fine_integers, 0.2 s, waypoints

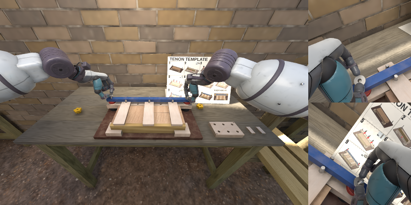R 766 -104 98, 4 1 -100, 97 24 4, 10, tips 25 36 133, 27 76 136, 9 56 81. L 703 329 115, 2 -30 -95, -100 -5 -1, 9, tips 24 -36 134, 26 -76 135, 9 -55 85. Camera 263 13 426, 79 12 -60, 15 -99 0
76571,-10427,9756,19226,24494,502,980,2481,3572,13332,2667,7613,13575,871,5570,8087,70322,32903,11465,21138,-20128,3320,910,2369,-3570,13370,2643,-7575,13539,895,-5466,8457

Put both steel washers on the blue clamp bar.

76583,-10422,9673,19225,24495,498,0,2430,3883,13225,2660,7185,13456,873,5572,8076,70323,32904,11265,21142,-20128,3321,0,2431,-3868,13250,2685,-7278,13459,897,-5466,8470
